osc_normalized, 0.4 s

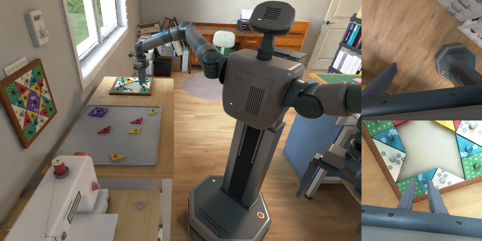R 71 -858 902, 0 0 -100, -95 -30 0, 28. L 439 433 1119, 0 0 -100, 0 -100 0, 128. Base. Camera 954 390 1594, -60 -57 -56, -71 70 5

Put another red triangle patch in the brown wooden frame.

[0.412, 0.257, 0.059, 0.000, 0.000, 0.000, 0.56, 0.000, 0.000, 0.000, 0.000, 0.000, 0.000, -1.00, 0.000, 0.000, 0.000]
